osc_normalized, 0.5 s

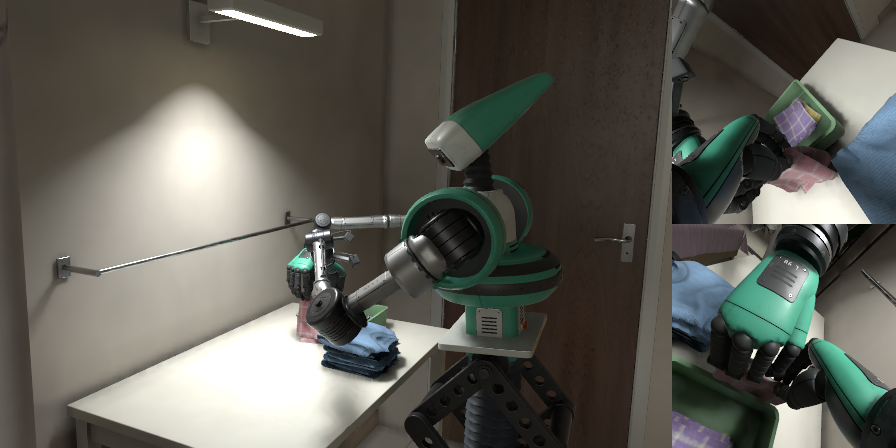R 530 -145 948, 1 3 -100, 6 100 3, 0, tips 15 36 124, 21 49 125, 5 50 125, -13 47 122, -27 49 109. L 454 -142 948, 21 -5 -98, 6 100 -4, 0, tips 16 -43 123, 21 -63 125, 4 -53 127, -12 -53 121, -27 -55 109. Base. Camera -242 1321 1414, 42 -90 -15, -91 -42 1

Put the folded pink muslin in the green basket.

[-0.072, -0.329, -0.043, 0.000, 0.000, 0.000, 1.00, 0.000, 0.000, 0.000, 0.000, 0.000, 0.000, 0.000, 0.000, 0.000, 0.000, 0.000, 0.000, 0.000, 0.000, 0.000, -0.073, -0.327, -0.039, 0.000, 0.000, 0.000, 1.00, 0.001, -0.026, -0.009, -0.001, 0.010, -0.005, -0.002, 0.008, -0.002, 0.000, 0.000, 0.000, 0.000, 0.000, 0.000, 0.000, 0.000, 0.000]
